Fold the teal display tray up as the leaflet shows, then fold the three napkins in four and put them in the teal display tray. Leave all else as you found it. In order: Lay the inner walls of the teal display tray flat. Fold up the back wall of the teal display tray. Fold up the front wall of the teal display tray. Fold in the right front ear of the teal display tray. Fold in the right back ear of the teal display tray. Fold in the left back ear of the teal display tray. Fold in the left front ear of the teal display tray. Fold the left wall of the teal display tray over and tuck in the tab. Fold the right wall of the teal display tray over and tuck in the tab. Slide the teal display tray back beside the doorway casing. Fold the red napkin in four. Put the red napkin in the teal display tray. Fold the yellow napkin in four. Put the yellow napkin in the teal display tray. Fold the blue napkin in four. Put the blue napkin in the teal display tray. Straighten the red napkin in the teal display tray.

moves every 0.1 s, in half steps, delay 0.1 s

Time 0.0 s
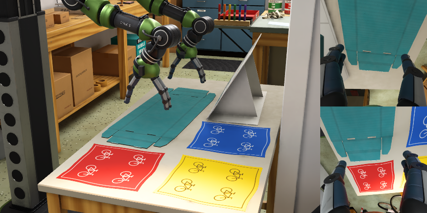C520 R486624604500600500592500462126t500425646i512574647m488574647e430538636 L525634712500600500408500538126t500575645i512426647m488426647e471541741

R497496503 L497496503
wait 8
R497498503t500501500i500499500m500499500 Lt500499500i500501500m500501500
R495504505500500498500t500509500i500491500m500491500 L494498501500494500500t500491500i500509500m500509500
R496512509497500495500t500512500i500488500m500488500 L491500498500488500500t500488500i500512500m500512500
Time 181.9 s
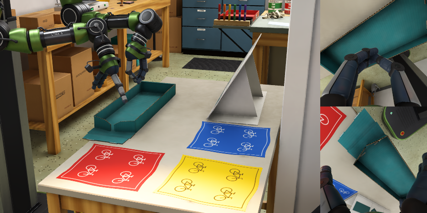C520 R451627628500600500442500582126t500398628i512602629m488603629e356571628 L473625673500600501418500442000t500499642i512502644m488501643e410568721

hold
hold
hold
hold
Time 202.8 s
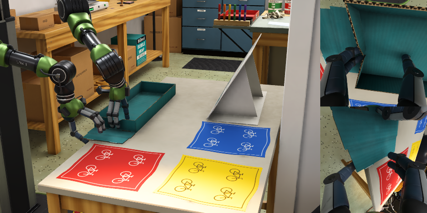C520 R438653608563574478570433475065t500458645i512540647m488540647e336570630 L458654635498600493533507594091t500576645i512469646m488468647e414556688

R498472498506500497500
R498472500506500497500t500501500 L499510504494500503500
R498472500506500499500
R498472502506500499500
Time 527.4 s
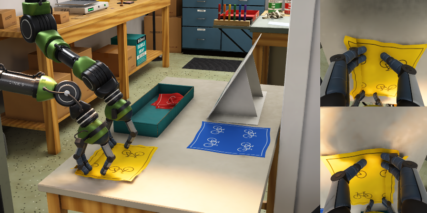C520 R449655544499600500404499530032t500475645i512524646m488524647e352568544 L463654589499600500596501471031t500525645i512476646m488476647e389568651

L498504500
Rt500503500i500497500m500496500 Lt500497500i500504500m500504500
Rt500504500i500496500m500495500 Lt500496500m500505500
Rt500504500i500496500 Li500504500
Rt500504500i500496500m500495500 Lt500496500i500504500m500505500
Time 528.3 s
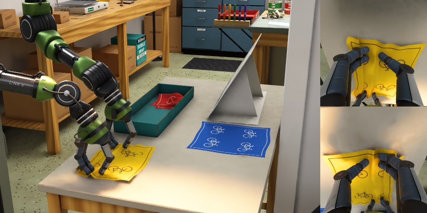C520 R449655544499600500404499530017t500482645i512517646m488516646e352569544 L463655588499600500596501470018t500519645i512483646m488484646e389569651

Ri500496500m500496500 Lt500497501i500504500m500504500
Rt500504500i500496500m500496500 Lt500497500i500504500m500505500
Ri500496501m500496501 Lt500496500i500504500m500505500
Rt500503501i500496501m500496501 Lt500496500i500504500m500505500
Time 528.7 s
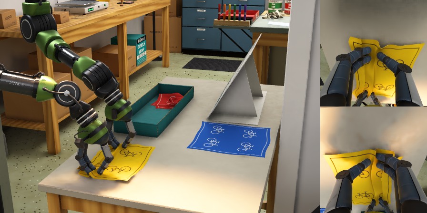C520 R449655544499600500404499530010t500486645i512513646m488512646e352569544 L463654588499600500596501470010t500515645i512487646m488488646e389569651

Rt500503501i500496501m500496501 Li500504500m500505500
Rt500504500i500495500m500495500 Lt500497500i500504500m500505500
Rt500505500i500495500m500494500 Lt500497500i500504500m500505500
Rt500505500i500495500m500494500 Lt500497500i500504500m500505500
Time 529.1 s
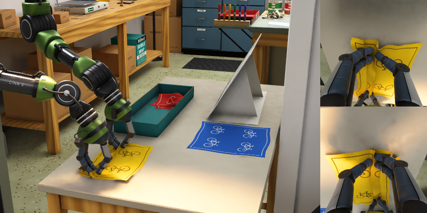C520 R449654544499600500404499530001t500489646i512509647m488507647e352569544 L463655589499600500596501470001t500511645i512491646m488494646e389568651

Rt500505500i500495500m500495500 Lt500497500i500504500m500504500
Rt500502500i500494500 Lt500496500i500504500m500504500
Rt500504499i500497499 Lt500501500i500505500m500501500
Rt500508496i500495497m500494497 Lt500501500i500505500
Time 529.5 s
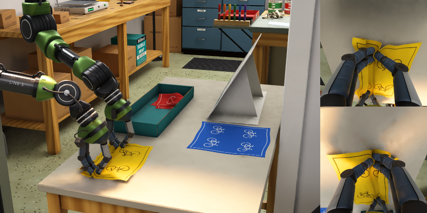C520 R449654544499600500404499530000t500491647i512505648m488504648e352568544 L463654588499600500596501470000t500510646i512495647m488497647e389568651

Rt500510495i500493496m500492496 Lt500496499i500502499m500504499
Rt500510496i500493497 Lt500492498i500503498m500506498
Lt500492497m500507497
Li500504498
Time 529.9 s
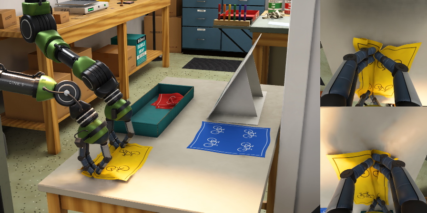C520 R449654544499600500404499530000t500491646i512505647m488504647e352569544 L463654588499600500596501470000t500509645i512496646m488497647e389568651

Lt500493497
R496504501
R496494501 L498494502
R494478503 L498480502
R497452505 L498454502
R499430506 L498430502500500498500
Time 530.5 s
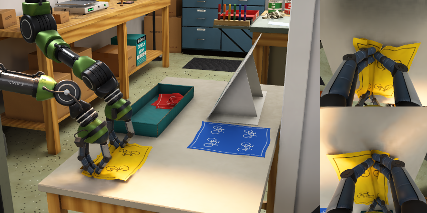C520 R449653545499600500404499530000t500492646i512505647m488504647e350569544 L463653589498600500596502471000t500509645i512496646m488497647e388569652

R499418504500502498500 L496418503500502498500
R497416505 L498414502
R496414503 L500414500500504500500
R498414502500504500500 L502414502
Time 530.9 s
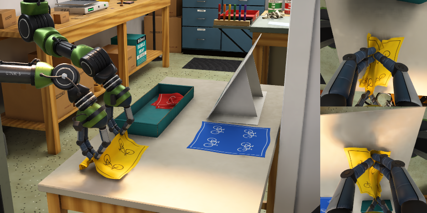C520 R449639545500600500405500530000t500492646i512505647m488504647e347568544 L463639589500600500595500470000t500509645i512497646m488497647e386568654

R498418502 L502416502502504500500
R497422505500504500500 L503420504
R496434503 L500434502500504498500
R494450503500502500500 L498450500
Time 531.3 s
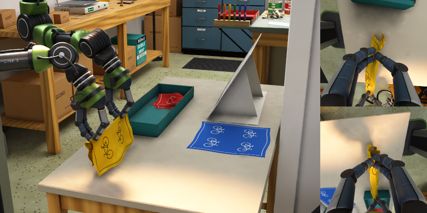C520 R449625546500600500405500532000t500492646i512505647m488504647e346568543 L464625589500600500595500468000t500509645i512497646m488497647e385568655

R496472501 L498472500500502500500
hold
R498496500
hold
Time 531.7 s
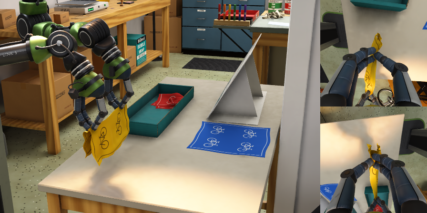C520 R448620546500600500406500533000t500492646i512505647m488504647e346568543 L463620589500600500594500467000t500509645i512497646m488497647e385568655

R498498500
hold
hold
L496498501
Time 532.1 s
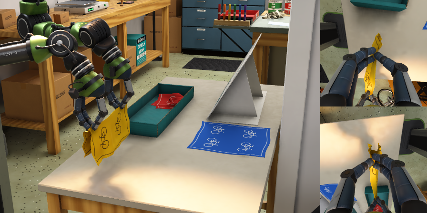C520 R448620546500600500406500533000t500492646i512505647m488504647e346568543 L464620589500600500594500467000t500509645i512497646m488497647e385568655

hold
hold
L498498500
hold
hold
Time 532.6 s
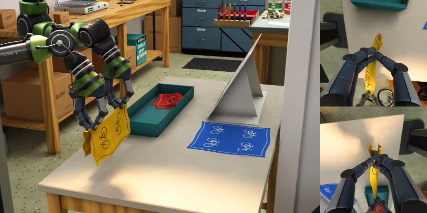C520 R448620546500600500406500533000t500492646i512505647m488504647e346568543 L463620589500600500594500467000t500509645i512497646m488497647e385568655

hold
hold
hold
hold
R511500496 L511500496
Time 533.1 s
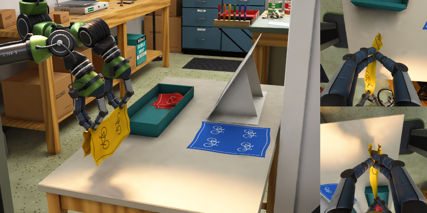C520 R448620546500600500406500533000t500492646i512505647m488504647e346568543 L463620589500600500594500467000t500509645i512497646m488497647e385568655

R526500489 L526500489
R553498480 L553500480
R576500470 L574502472
R591500465 L589502465
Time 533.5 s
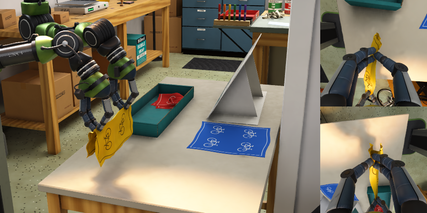C520 R454620544500600500406500533000t500492646i512505647m488504647e350568544 L469620587500600500594500467000t500509645i512497646m488497647e388568652

R595500464 L595502462
R593498464 L595498466
R593496466 L594496468
R593496466 L592496469
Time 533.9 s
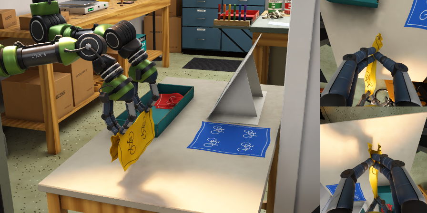C520 R471621538499600500406499533000t500492646i512505647m488504647e366568544 L486621581499600500594501467000t500509645i512497646m488497647e400568642

R593496466 L591498467
R593498464 L591498465
R591500465 L589498465
R576502470 L574496472
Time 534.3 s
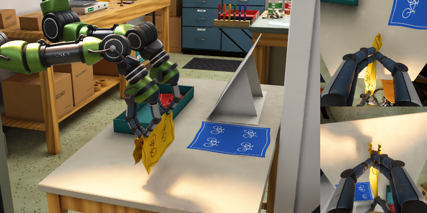C520 R489620531499600500406499533000t500492646i512505647m488504647e386563542 L504621574499600500594501467000t500509645i512497646m488497647e417563630

R553502480 L553498480
R519506492 L521504492
R493512503499500496500 L494512503499500496500
R466526512 L470524512
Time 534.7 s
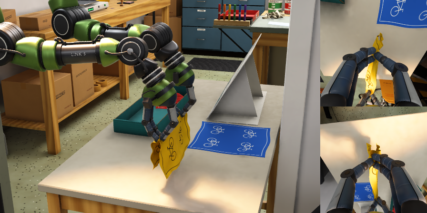C520 R496622528499600500406499533000t500492646i512505647m488504647e393560541 L511621572499600500594501467000t500509645i512497646m488497647e423561627

R453536519497500494500 L452536517497500494500
R441538521497500493500 L443540521497500493500
R435536524496500491500 L437538524496500491500
R431530525496500489500 L435530524496500489500
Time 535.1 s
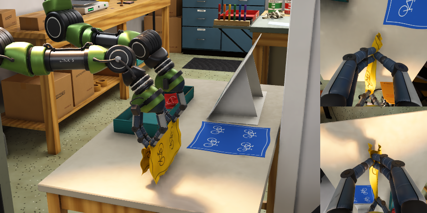C520 R487628532504600499406504533000t500492646i512505647m488504647e382565543 L502628575504600499594496467000t500509645i512497646m488497647e413565632

R429524525496500489500 L431524525496500489500
R427520526496500489500 L429518525496500489500
R427516526495500487500 L427514526496500489500
R427516526495500487500 L428514528496500489500
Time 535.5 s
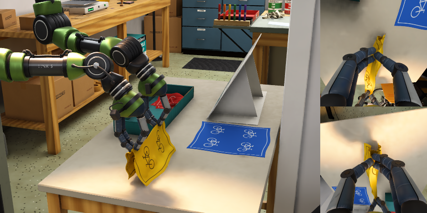C520 R476632535510599496406510533000t500492646i512505647m488504647e370567544 L492631579510599497594490467000t500509645i512497646m488497647e404567639

R427518526495500487500 L428516528495500487500
R429524525495500487500 L429524525495500485500
R431530525495500483500 L431532523493500483500
R435536524494500481500 L433538523492500481500
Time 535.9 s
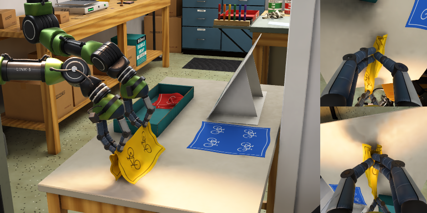C520 R465635540518598494407519532000t500492646i512505647m488504647e355569544 L480635583518598494593481468000t500509645i512497646m488497647e392569648

R437540524492500481500 L435542524492500481500
R439542522492500481500 L435542524492500479500
R437544522492500479500 L435542522492500479500
R437544522494500479500 L433544523492500479500
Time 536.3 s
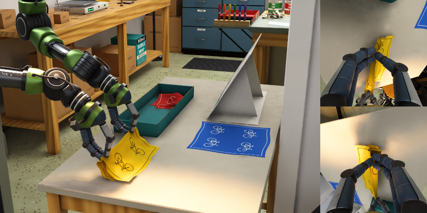C520 R453643543530595489411533531000t500492646i512505647m488504647e340567542 L468643587531594489589467469000t500509645i512497646m488497647e381567660

R435540524494500479500 L433542525492500481500
R435536524494500481500 L433540525492500481500
R439532524495500483500 L437534522493500483500
R449526520495500485500 L448526518493500485500
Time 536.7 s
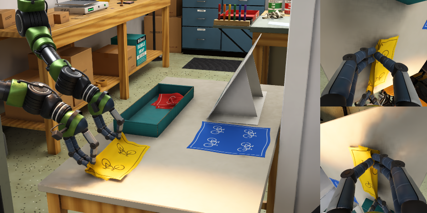C520 R442650547541590485415544530000t500492646i512505647m488504647e333566537 L457649591542590486585456470000t500509645i512497646m488497647e379566668

R462520515496500489500 L462520513496500489500
R479512510
R491506504 L491506504
hold
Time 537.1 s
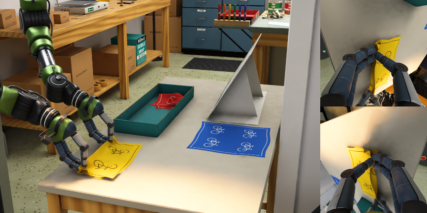C520 R437652549546587484418549529000t500492646i512505647m488504647e331565534 L452652592546587484582451471000t500509645i512497646m488497647e381565671

hold
hold
R500488498503500506500 L502488500501500506500
R502474498504500511500 L504474499504500511500
R506450497508500519500 L508452499508500521500
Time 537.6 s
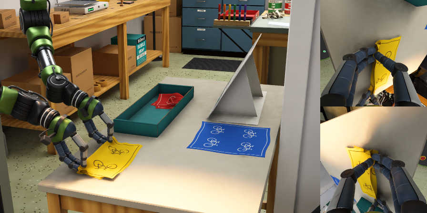C520 R437652549545588484417548529000t500492646i512505647m488504647e331565534 L452652592545588485583452471000t500509645i512497646m488497647e380565672

R510432498509500527500 L512434498509500527500
R512420498512500532500 L513420495510500533500
R514416497512500534500 L513416494512500534500
R510418498513498536500 L509416494513502536500
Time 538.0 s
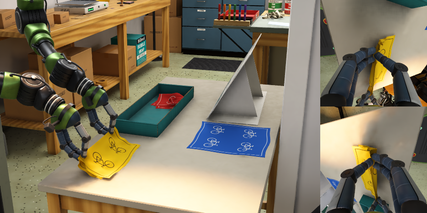C520 R439640548530595489411532532000t500492646i512505647m488504647e329565537 L454640592530595490590468470000t500509645i512497646m488497647e376565671

R506420499513498536500 L504418497513502536500
R489428506512498532500 L489426504512502532500
R470438512509498529500 L469438510511502526500
R449452520508498521500 L450452517508502521500
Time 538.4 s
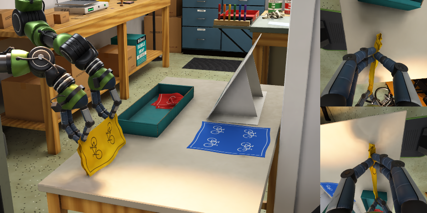C520 R439629548512599496407513533000t500492646i512505647m488504647e332566539 L454628592512599496594487468000t500509645i512497646m488497647e377566667

R437466524505500515500 L437466522507500515500
R441478523504500509500 L441476521504500511500
R454486517501500508500 L454486517
R475492507 L475492509501500504500
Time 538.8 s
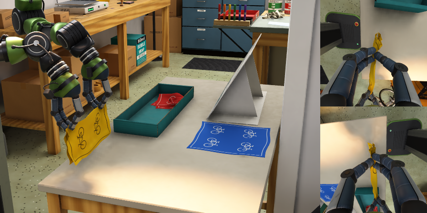C520 R429621552502600500406502533000t500492646i512505647m488504647e327564537 L444621595501600500594499467000t500509645i512497646m488497647e375564671

L489498504
R498500500
hold
hold
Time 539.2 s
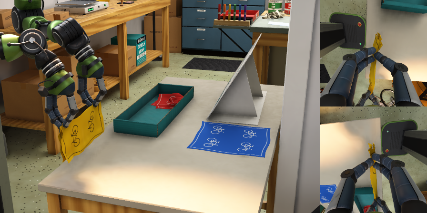C520 R427621553500600500406500533000t500492646i512505647m488504647e327564537 L442621596500600500594500467000t500509645i512497646m488497647e375564672

hold
hold
hold
hold
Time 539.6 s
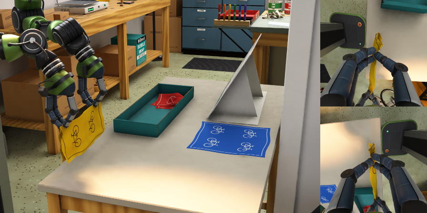C520 R427621553500600500406500533000t500492646i512505647m488504647e327564537 L442621596500600500594500467000t500509645i512497646m488497647e375564672

hold
hold
hold
hold
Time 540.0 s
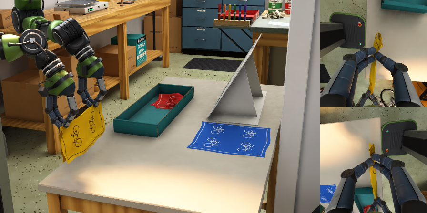C520 R427621553500600500406500533000t500492646i512505647m488504647e327564537 L442621596500600500594500467000t500509645i512497646m488497647e375564672

hold
hold
hold
hold
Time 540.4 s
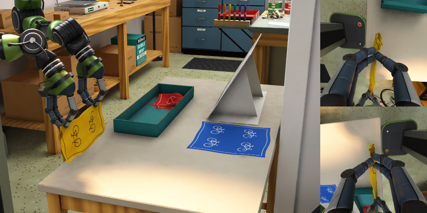C520 R427621553500600500406500533000t500492646i512505647m488504647e327564537 L442621596500600500594500467000t500509645i512497646m488497647e375564672

hold
hold
hold
hold
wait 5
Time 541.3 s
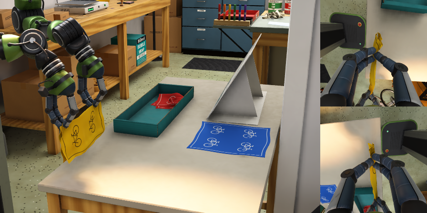C520 R427621553500600500406500533000t500492646i512505647m488504647e327564537 L442621596500600500594500467000t500509645i512497646m488497647e375564672

hold
hold
hold
hold
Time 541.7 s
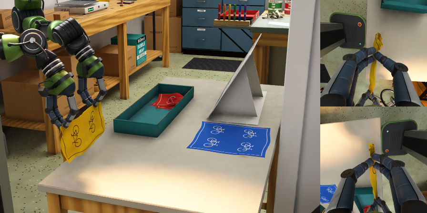C520 R427621553500600500406500533000t500492646i512505647m488504647e327564537 L442621596500600500594500467000t500509645i512497646m488497647e375564672

hold
hold
hold
hold
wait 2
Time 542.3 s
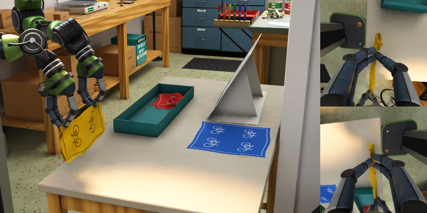C520 R427621553500600500406500533000t500492646i512505647m488504647e327564537 L442621596500600500594500467000t500509645i512497646m488497647e375564672

hold
hold
hold
hold
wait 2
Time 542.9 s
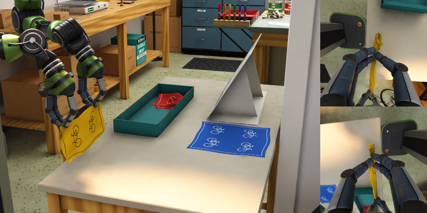C520 R427621553500600500406500533000t500492646i512505647m488504647e327564537 L442621596500600500594500467000t500509645i512497646m488497647e375564672

hold
hold
hold
hold
hold
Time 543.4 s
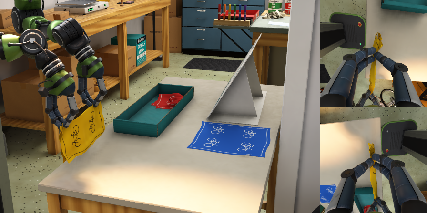C520 R427621553500600500406500533000t500492646i512505647m488504647e327564537 L442621596500600500594500467000t500509645i512497646m488497647e375564672

hold
hold
hold
hold
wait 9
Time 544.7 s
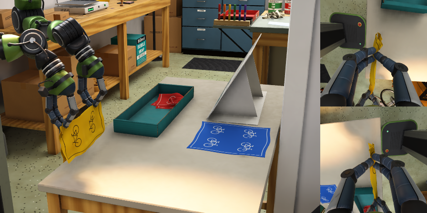C520 R427621553500600500406500533000t500492646i512505647m488504647e327564537 L442621596500600500594500467000t500509645i512497646m488497647e375564672

hold
hold
hold
hold
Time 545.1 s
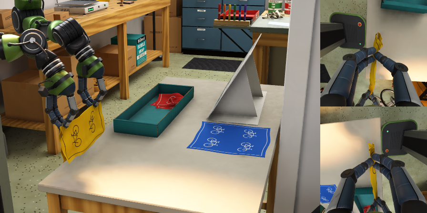C520 R427621553500600500406500533000t500492646i512505647m488504647e327564537 L442621596500600500594500467000t500509645i512497646m488497647e375564672

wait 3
R513500495 L513500495
R530500488 L530500488
R557500477 L557500477
R580500469 L580500469
R595502464 L595500464
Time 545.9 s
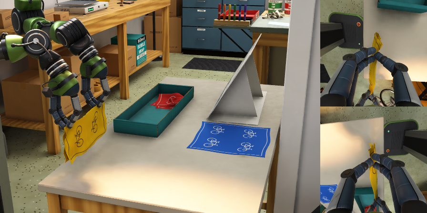C520 R433621551500600500406500533000t500492646i512505647m488504647e333566540 L448621594500600500594500467000t500509645i512497646m488498647e378566665

R599502461 L601500463
R599504463 L603502463
R599502463 L601502463
R599500465 L601500463
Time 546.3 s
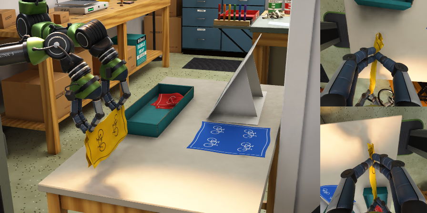C520 R448622545499600500406499533000t500492646i512505647m488504647e345568543 L463621588500600500594500467000t500509645i512497646m488498647e385568655

R601498465 L603500465
R601498465 L603500463
R601498463500500498500 L603500463
R601498463 L601502465
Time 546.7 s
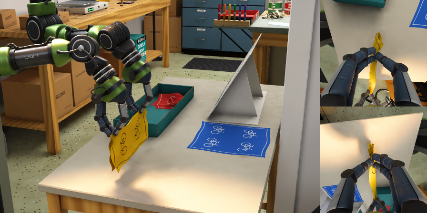C520 R466622539499600500406499533000t500492646i512505647m488504647e363568544 L481622582499600500594501467000t500509645i512497646m488498647e398568643

R601500463 L603502465
R603500463 L603500465
R599500463 L599496465
R582496470 L580496471
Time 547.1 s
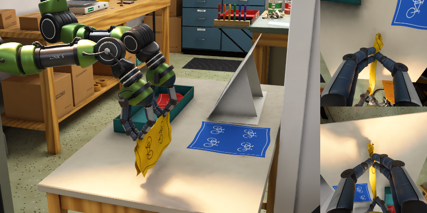C520 R484623533499600500406499533000t500492646i512505647m488504647e381565543 L499623576499600500594501467000t500509645i512497646m488498647e413565633

R557498479 L555498480
R523502494 L521504492
R496508503500498498500 L492510501
R472518511499494496500 L468520512499500496500
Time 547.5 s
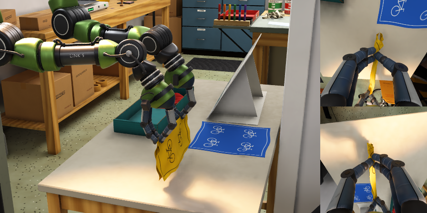C520 R496623529500600500406500533000t500492646i512505647m488504647e392561541 L511623572500600500594501467000t500509645i512497646m488498647e423561627

R456528516499492494500 L454528517497500494500
R448530518497492493500 L447532520497500493500
R445530520496494491500 L443532521496500491500
R441526521496494491500 L441528521496500491500
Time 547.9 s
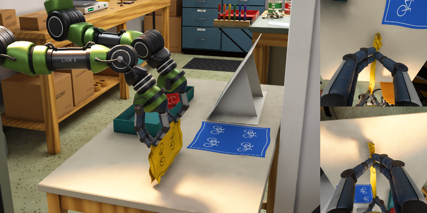C520 R489627531503600499404503529000t500492646i512505647m488504647e383564543 L504628574503600499594497467000t500509645i512497646m488498647e414564632

R437524524498494490500 L439524522496500491500
R435520524498494490500 L439518524496500491500
R435518522498496490500 L437514524498500490500
R435516522498496490500 L435512524498500490500
